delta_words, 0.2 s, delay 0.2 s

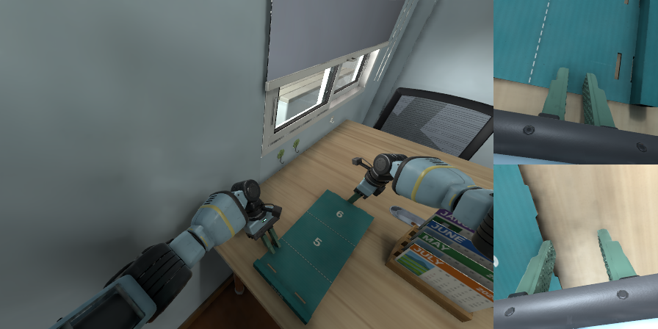R 436 585 475, -8 98 19, 74 -7 67, 49. L 89 598 276, 45 76 -47, -73 0 -68, 18. Head -3 41. Camera 616, 0 66 75, 100 0 0

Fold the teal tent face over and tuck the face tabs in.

R left 13 up 47 near 9 tipaway 0 open 1 L left 1 down 15 near 1 tipaway 1 tipleft 1 close 1 E501500
